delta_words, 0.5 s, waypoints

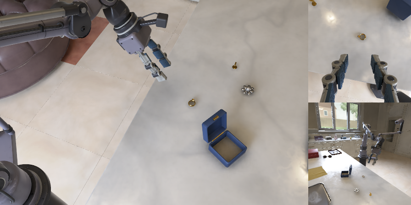R -24 539 500, 49 86 -15, -24 -3 -97, 43. Camera 1567, -7 81 58, 100 8 0

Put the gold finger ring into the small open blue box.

R right 11 down 20 away 10 tipaway 2 cw 1
